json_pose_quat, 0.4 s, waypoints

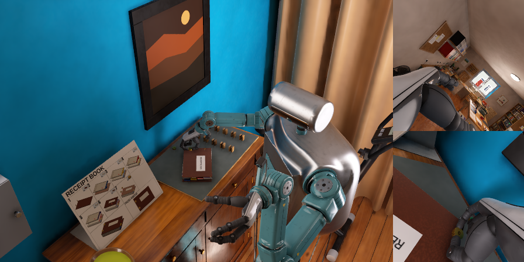R 341 -557 42, 0 0 -100, 95 -31 -1, 6, tips 17 31 107, 20 61 108, 7 44 65. L 465 407 611, 99 -11 0, -11 -99 0, 96, tips 15 12 123, 21 -106 124, 4 -106 125. Base. Camera 622 1024 1339, -16 -79 -59, -97 22 -3
{"right": {"position": [0.341, -0.557, 0.042], "rotation": [0.002, -0.809, -0.588, 0.001], "gripper": 0.006, "thumb": [0.017, 0.031, 0.107], "index": [0.020, 0.061, 0.108], "middle": [0.007, 0.044, 0.065]}, "left": {"position": [0.465, 0.407, 0.611], "rotation": [0.041, 0.706, -0.040, 0.706], "gripper": 0.096, "thumb": [0.015, 0.012, 0.123], "index": [0.021, -0.106, 0.124], "middle": [0.004, -0.106, 0.125]}, "base": [0.000, 0.000, 0.000]}

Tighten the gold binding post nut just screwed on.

{"right": {"position": [0.340, -0.555, 0.041], "rotation": [-0.002, -0.969, -0.246, 0.000], "gripper": 0.000, "thumb": [0.020, 0.046, 0.099], "index": [0.021, 0.046, 0.100], "middle": [0.007, 0.045, 0.063]}, "left": {"position": [0.465, 0.408, 0.611]}}
